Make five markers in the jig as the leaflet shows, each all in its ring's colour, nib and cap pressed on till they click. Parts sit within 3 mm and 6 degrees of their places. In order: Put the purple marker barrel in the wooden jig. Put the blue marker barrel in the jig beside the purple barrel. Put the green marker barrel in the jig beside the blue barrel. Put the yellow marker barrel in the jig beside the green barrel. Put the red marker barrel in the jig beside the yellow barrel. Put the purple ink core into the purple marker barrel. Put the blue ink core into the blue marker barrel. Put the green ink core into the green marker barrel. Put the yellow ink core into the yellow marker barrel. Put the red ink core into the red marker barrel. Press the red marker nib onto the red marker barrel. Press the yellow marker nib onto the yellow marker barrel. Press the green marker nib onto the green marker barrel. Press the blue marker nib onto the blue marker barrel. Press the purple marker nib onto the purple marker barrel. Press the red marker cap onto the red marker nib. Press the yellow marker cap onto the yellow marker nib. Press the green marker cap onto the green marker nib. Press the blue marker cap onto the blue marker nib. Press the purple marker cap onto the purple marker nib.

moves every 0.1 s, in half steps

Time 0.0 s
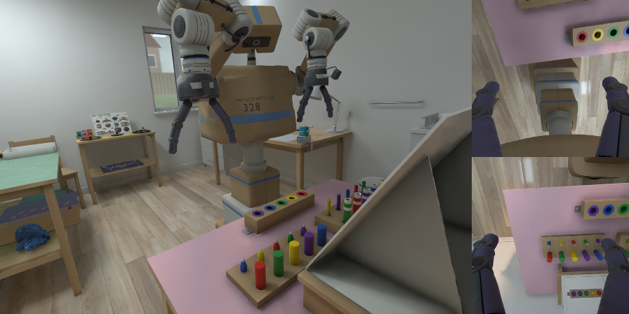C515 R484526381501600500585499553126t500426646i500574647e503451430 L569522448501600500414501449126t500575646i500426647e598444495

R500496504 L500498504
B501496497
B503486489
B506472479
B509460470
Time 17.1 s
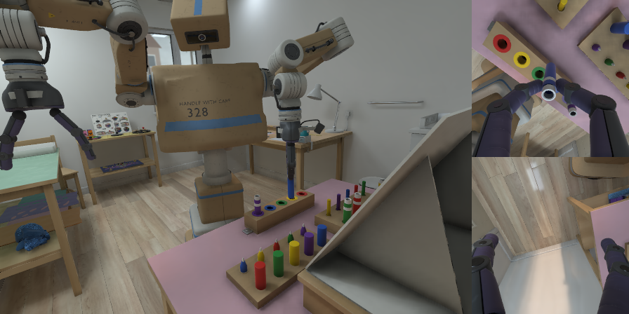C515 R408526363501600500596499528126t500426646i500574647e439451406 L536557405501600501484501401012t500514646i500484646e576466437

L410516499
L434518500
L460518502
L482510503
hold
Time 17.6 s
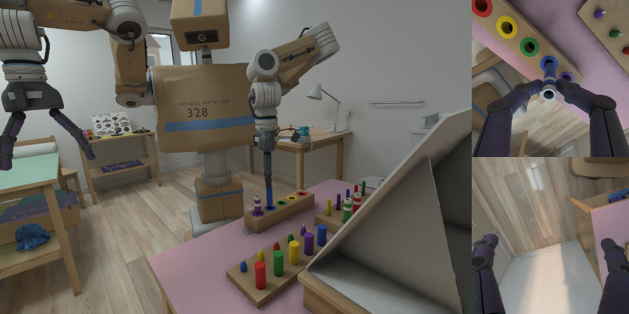C515 R408526363501600500596499528126t500426646i500574647e439451406 L523562405501600501484501401012t500514646i500484646e564470431

L502498504
hold
hold
L502504506
L502512508
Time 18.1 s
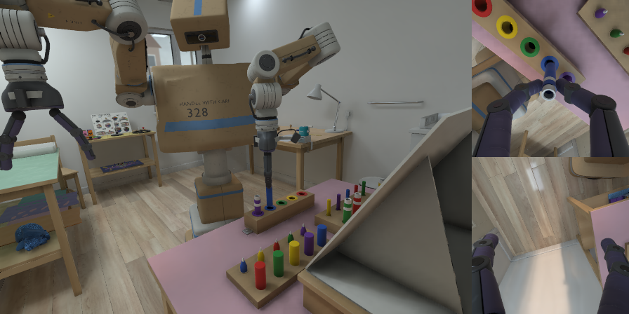C515 R408526363501600500596499528126t500426646i500574647e439451406 L523563405501600501484501401012t500514646i500484646e565470431

L502518508
L502522504
L500530502
L500534500
L500532502
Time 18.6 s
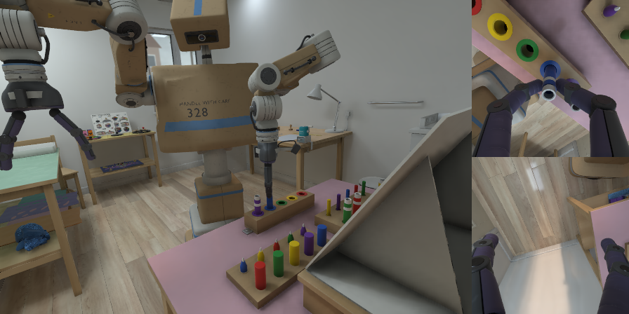C515 R408526363501600500596499528126t500426646i500574647e439451406 L523571405501600501485501401012t500514646i500484646e564475430

L502524502t500492497i500513495
L502514502t500497499i500504499
L500506502t500501500i500499500
Lt500503500i500497500
Lt500505500i500495500
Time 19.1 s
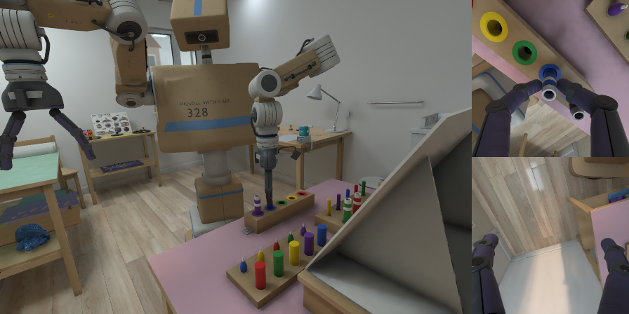C515 R408526363501600500596499528126t500426646i500574647e439451406 L523574405501600501484501401018t500516646i500482647e564478429

Lt500510500i500492500
L502498504t500507500i500495500
hold
L502494502
L502476502
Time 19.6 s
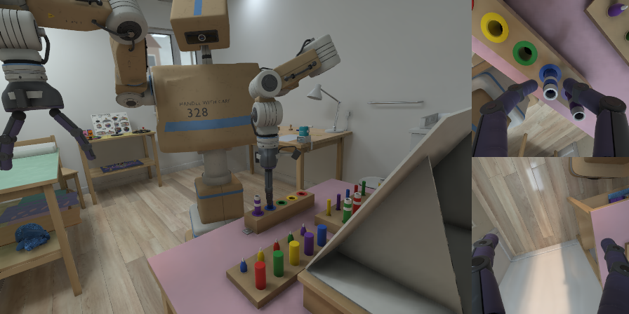C515 R408526363501600500596499528126t500426646i500574647e439451406 L523574405501600501484501401031t500524646i500476647e564478429

L508458500
L537456486
L572464470
L592478461
L598488458
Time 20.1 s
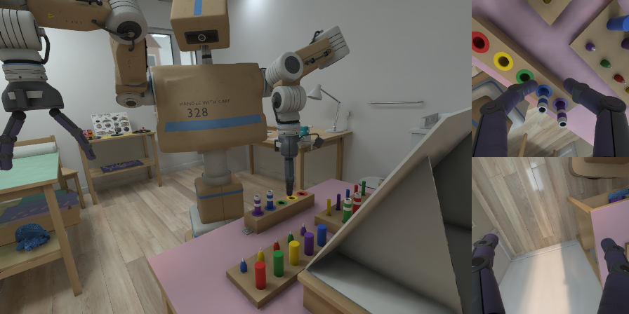C515 R408526363501600500596499528126t500426646i500574647e439451406 L538565398501600501484501401031t500524646i500476647e572472433

L602492456
L602492456
L602494458
L594498465
L575498474
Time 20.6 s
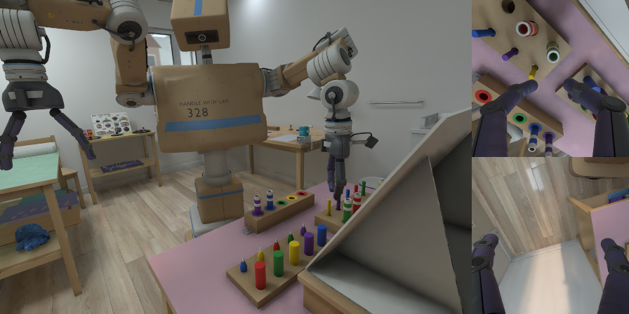C515 R408526363501600500596499528126t500426646i500574647e439451406 L564564387500600501484501401031t500524646i500476647e579473436

L553496483
L526496493
L508496500
hold
hold
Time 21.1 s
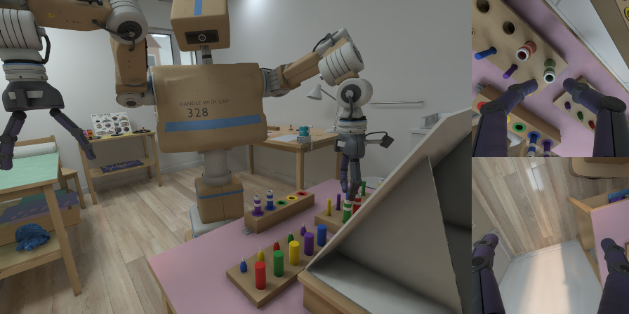C515 R408526363501600500596499528126t500426646i500574647e439451406 L569564385501600501484501401031t500524646i500476647e579473436

hold
hold
L500498504
hold
L500498504
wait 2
L500512504
L500526504
L502536504
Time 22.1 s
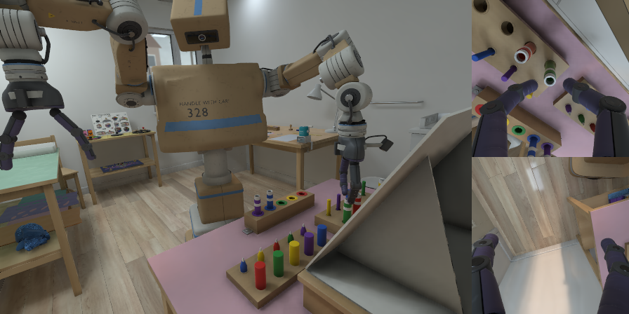C515 R408526363501600500596499528126t500426646i500574647e439451406 L570567385501600501484501401031t500524646i500476647e579475435

L504536506t500495500i500505500
L502526504
L500514502t500495500i500505500
Lt500495500i500506500
Lt500495500i500505500
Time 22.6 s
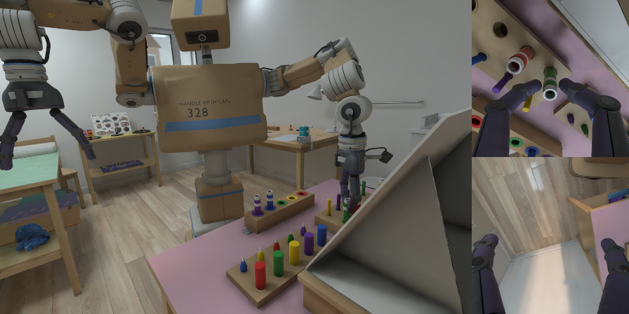C515 R408526363501600500596499528126t500426646i500574647e439451406 L570573385501600501484501401019t500518646i500482647e579479434

Lt500495500i500506500
Lt500499499i500502499
Lt500495498i500508497
L500494504t500491496i500514494
L498478504t500489496i500517493
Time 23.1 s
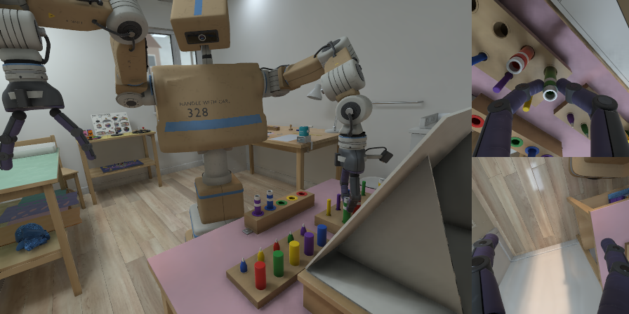C515 R408526363501600500596499528126t500426646i500574647e439451406 L570573385501600501484501401013t500515646i500486646e579479435

L498456504i500516493
L494426506t500491497i500513495
L487406511t500494498i500508497
L464412528t500495498
L440436543t500493498i500509497
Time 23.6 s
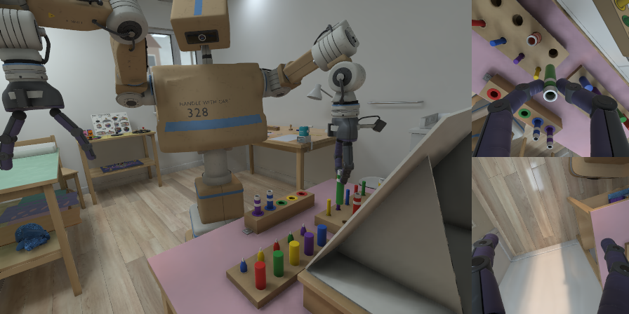C515 R408526363501600500596499528126t500426646i500574647e439451406 L565554389501600500484500401013t500515646i500486646e580468438

L425470556t500492497i500511496e499470512
L414494565t500491496i500513495e496482506
L410508569t500490496i500514494e494496498
L412516569t500490496i500516494e489506491
L416524565i500516493
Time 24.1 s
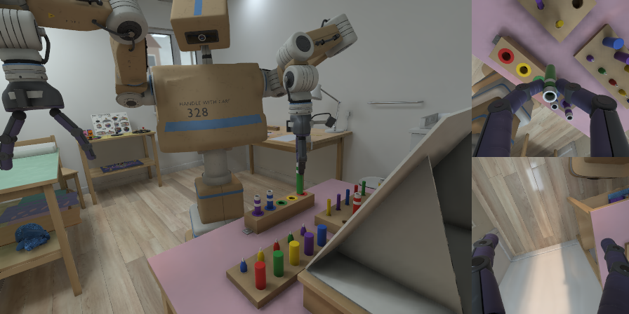C515 R408526363501600500596499528126t500426646i500574647e439451406 L543554405501600500484500401011t500514646i500486646e580463440

L421532561
L446534541t500490496
L469532524t500491497i500513495
L489520513t500493497i500511496
L498506506t500496498i500506498
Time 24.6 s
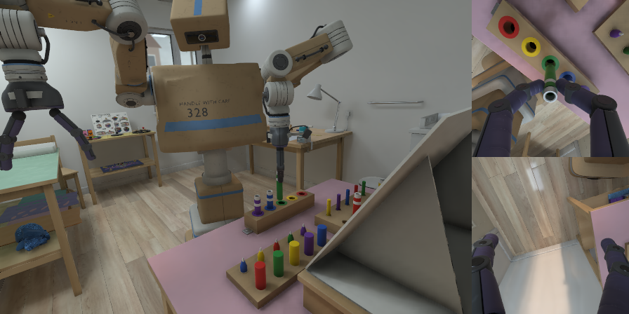C515 R408526363501600500596499528126t500426646i500574647e439451406 L532561413501600501484501401012t500514646i500486646e575468435

hold
hold
hold
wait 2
L502498500
hold
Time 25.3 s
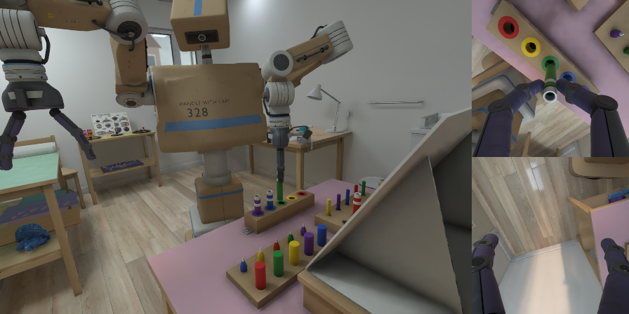C515 R408526363501600500596499528126t500426646i500574647e439451406 L533562412501600501484501401012t500515646i500486646e575468436

hold
hold
L506498504
L510502503
L508504504
L502508504
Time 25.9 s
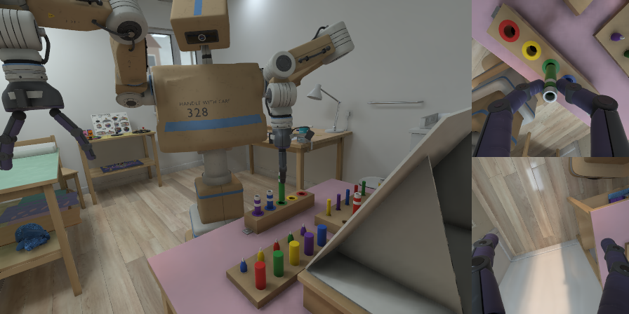C515 R408526363501600500596499528126t500426646i500574647e439451406 L534562412501600501485501401012t500515646i500486646e576469436

L500514502
L500520502
L500528500
L498536500
L500534500
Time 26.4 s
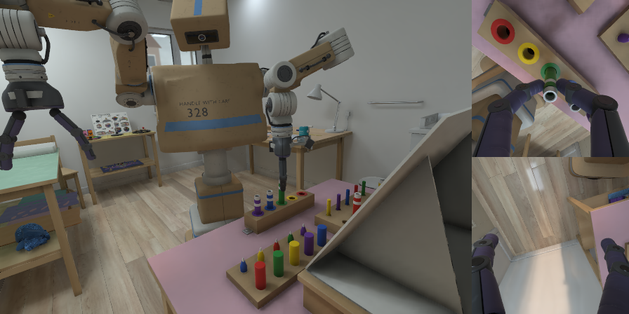C515 R408526363501600500596499528126t500426646i500574647e439451406 L534569412501600501484501401012t500515646i500486646e576474434

L500524502t500496499i500505498
L500514504t500499500i500502500
L500508504t500501500i500499500
Lt500503500i500497500
Lt500505500i500495500
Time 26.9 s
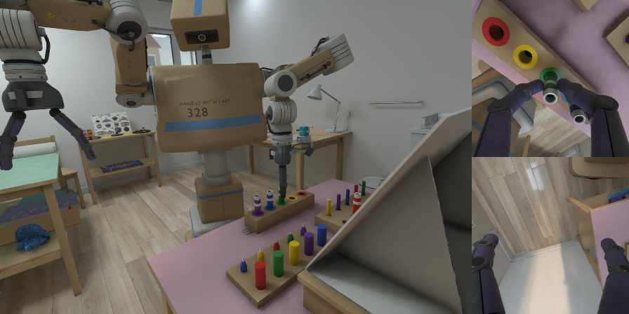C515 R408526363501600500596499528126t500426646i500574647e439451406 L534574412501600501484501401015t500516646i500484647e576477433

Lt500507500i500492500
Lt500506500
hold
L500494502
L500478502
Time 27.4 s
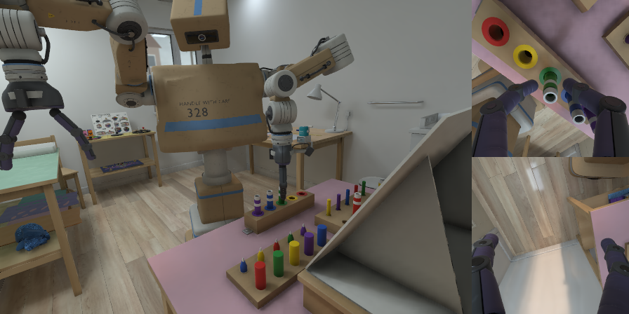C515 R408526363501600500596499528126t500426646i500574647e439451406 L534573412501600501484501401030t500524646i500477647e576477433

L508462502
L544456503
L582462505e561468543
L605476506
L614486503
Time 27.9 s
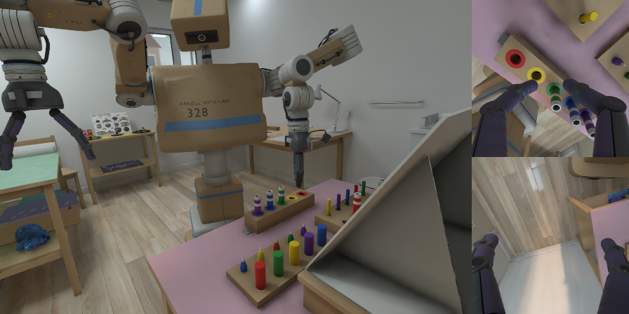C515 R408526363501600500596499528126t500426646i500574647e439451406 L548565412501600500484500401031t500524646i500476647e587470441

L614494503
L614494503
L612494504
L610496504
L608496504
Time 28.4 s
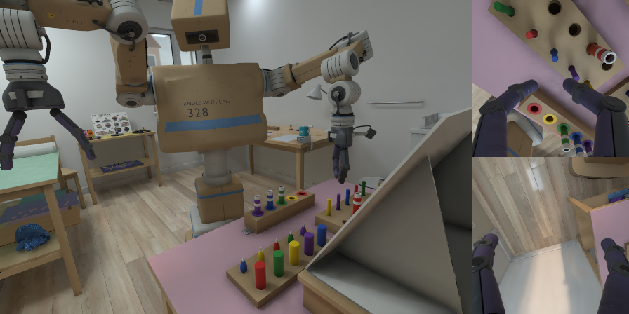C515 R408526363501600500596499528126t500426646i500574647e439451406 L579564413500600501484501401031t500524646i500476647e602471456

L607498506e524502533
L607498506e517502525
L602498504e513504519
L580498505
L552496505
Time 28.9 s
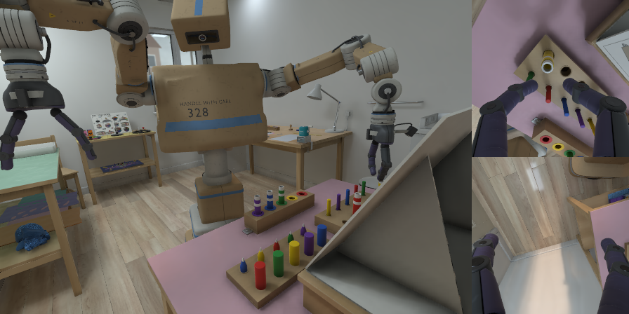C515 R408526363501600500596499528126t500426646i500574647e439451406 L606564414500600501484501401031t500524646i500476647e608472463

L522496503
L504496502
hold
hold
hold
hold
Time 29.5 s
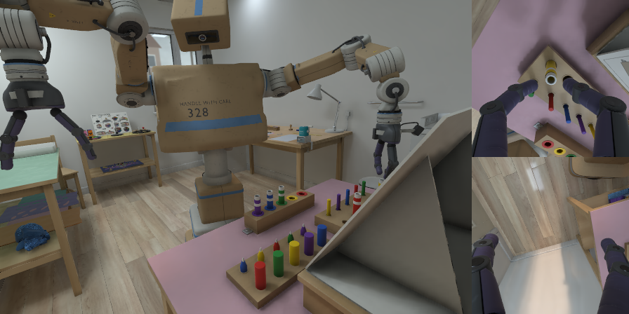C515 R408526363501600500596499528126t500426646i500574647e439451406 L609564414501600501484501401031t500524646i500476647e608472464

L494496500
hold
hold
hold
L498512504
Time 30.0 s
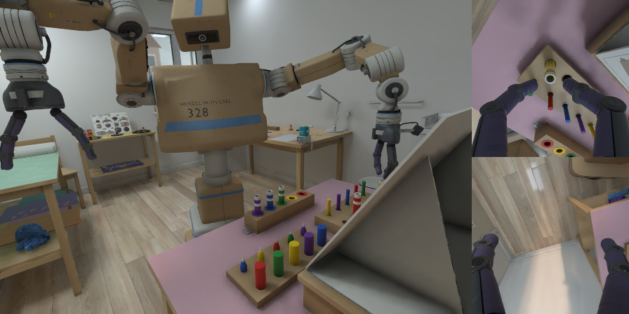C515 R408526363501600500596499528126t500426646i500574647e439451406 L608564414501600501484501401031t500524646i500476647e608472464

L500526504
L500536504e506534494
L498534502t500495500i500505500e506538494
L498526502
L498512502t500495500i500505500
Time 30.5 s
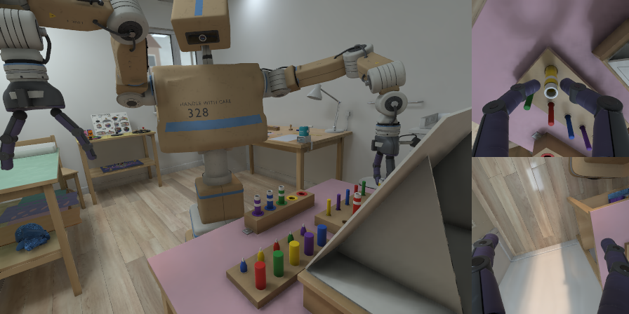C515 R408526363501600500596499528126t500426646i500574647e439451406 L609573414501600501484501401023t500520646i500480647e609479463

Lt500495500i500505500
Lt500495500i500505500
Lt500495500i500505500
Lt500499500i500502500
Lt500496498i500508497
L498494502t500492496i500514494
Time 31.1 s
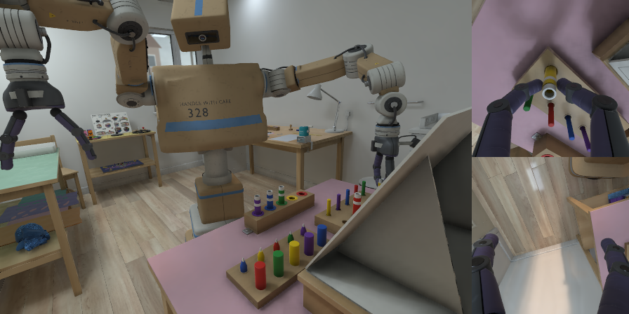C515 R408526363501600500596499528126t500426646i500574647e439451406 L609573414501600501484501401015t500515646i500484647e609479463

L496478500t500489495i500516493
L496458500t500490496
L496430502t500490496i500516494
L492410504
L468412508
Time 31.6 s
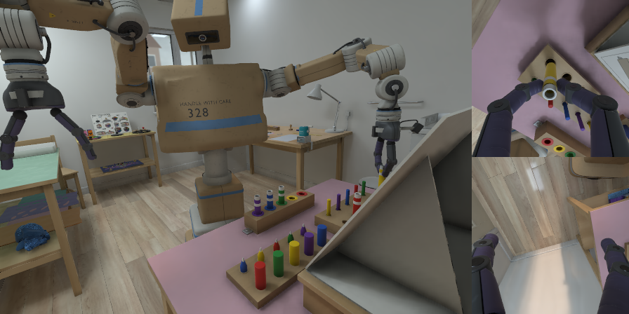C515 R408526363501600500596499528126t500426646i500574647e439451406 L608562414501600500484500401013t500515645i500485646e609473465

L438430510e484452501
L412460509e479462487
L396488506e479480475
L392506508e480496469
L396512510e478500465
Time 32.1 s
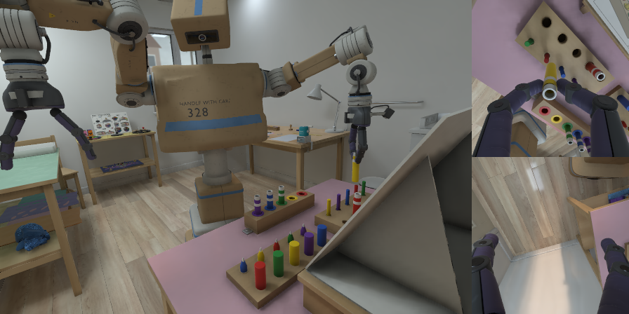C515 R408526363501600500596499528126t500426646i500574647e439451406 L586552416502600500484500401012t500515645i500485646e605465463

L393514512
L389514512
L390516510
L392518510
L394518510
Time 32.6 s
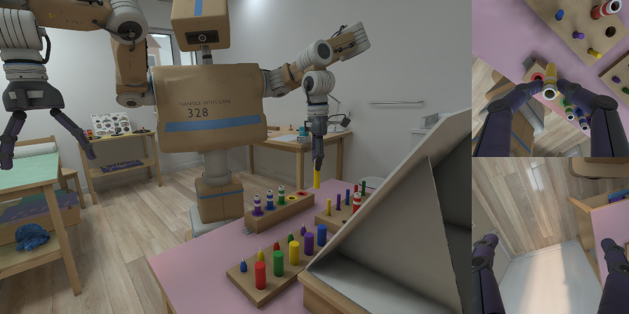C515 R408526363501600500596499528126t500426646i500574647e439451406 L558556418502600501484501401012t500515645i500485646e595466450

L402518510e441506445
L430518508
L458518508
L482510505
hold
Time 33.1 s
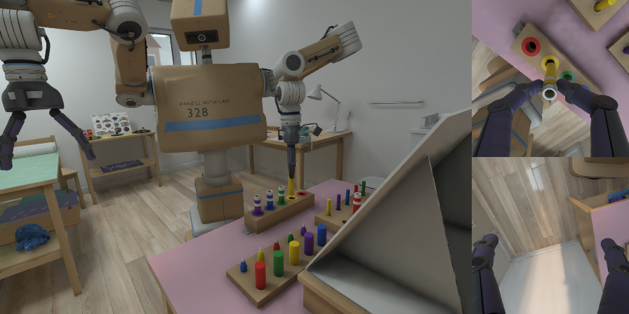C515 R408526363501600500596499528126t500426646i500574647e439451406 L542561420501600501485501401012t500515645i500485646e585468441

hold
hold
hold
L502498502
L504498504
hold
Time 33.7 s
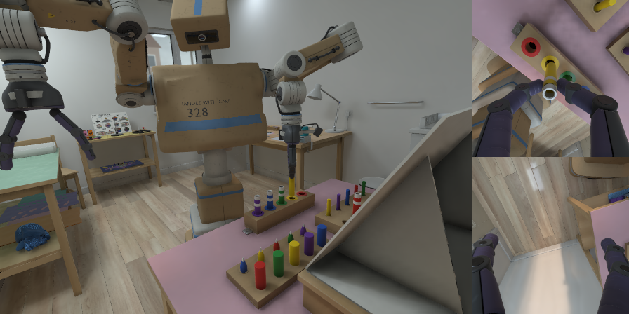C515 R408526363501600500596499528126t500426646i500574647e439451406 L542561420501600501484501401012t500515645i500485646e585468441

hold
hold
L500506504
L500514504
L500518504
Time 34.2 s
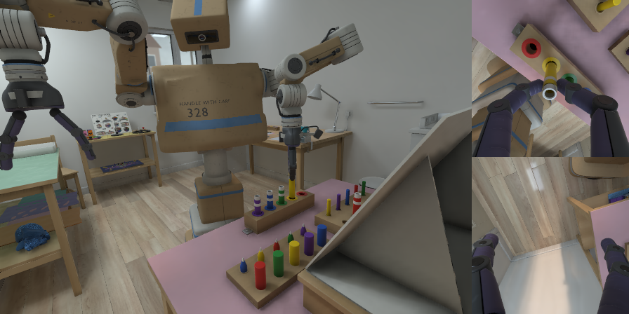C515 R408526363501600500596499528126t500426646i500574647e439451406 L543564420501600501484501401012t500515645i500485646e586469441

L500520502
L498528502
L498534500
L500532500
L500526500t500492497i500512495
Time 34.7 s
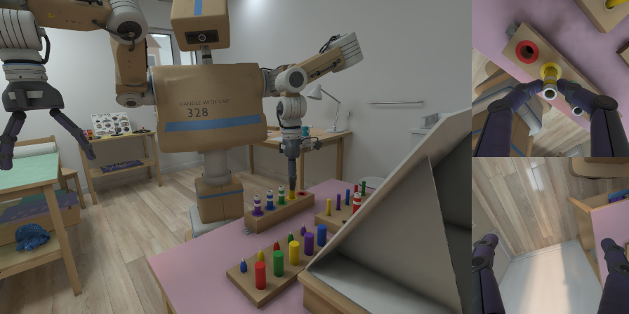C515 R408526363501600500596499528126t500426646i500574647e439451406 L542572420501600501484501401012t500515645i500485646e585475439

L500514502t500497499i500504499
L500506502t500501500i500499500
Lt500503500i500497500
Lt500505500i500495500
Lt500508500i500492500
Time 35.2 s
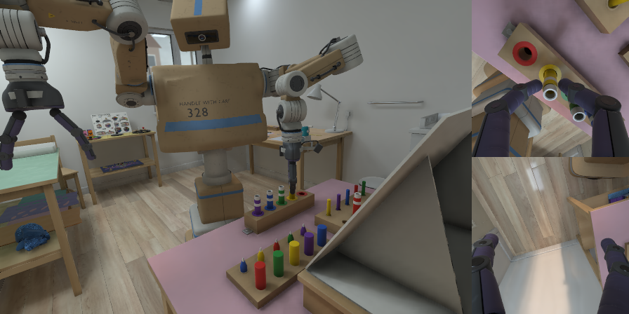C515 R408526363501600500596499528126t500426646i500574647e439451406 L542574419501600501484501401019t500518646i500482647e585477438

Lt500506500i500494500
hold
L500494502i500499500
L500482502
L502464502
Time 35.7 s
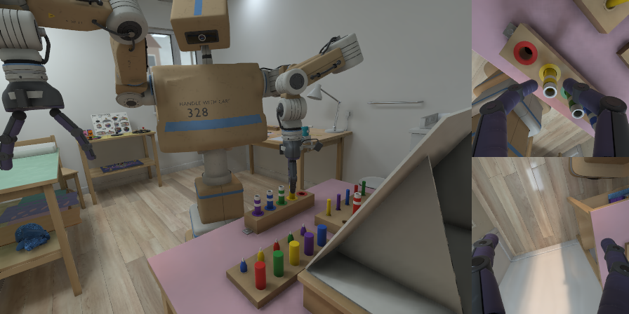C515 R408526363501600500596499528126t500426646i500574647e439451406 L543571419501600501484501401031t500524646i500476647e585476439

L508442498
L520428491
L543442474e518460527
L564466456
L577490445
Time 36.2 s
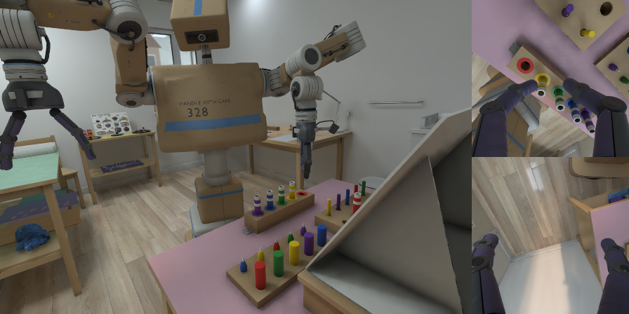C515 R408526363501600500596499528126t500426646i500574647e439451406 L553559412500600501484501401031t500524646i500476647e589467445

L579504445
L579510447
L579510447
L577512449
L569514454
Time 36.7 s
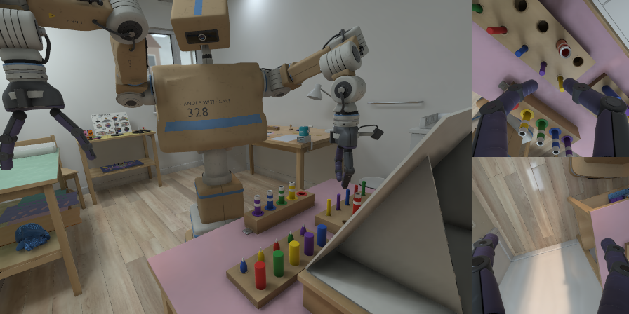C515 R408526363501600500596499528126t500426646i500574647e439451406 L574562398500600501484501401031t500524646i500476647e591470445

L554510463
L535506474
L513500489
L502498498
hold
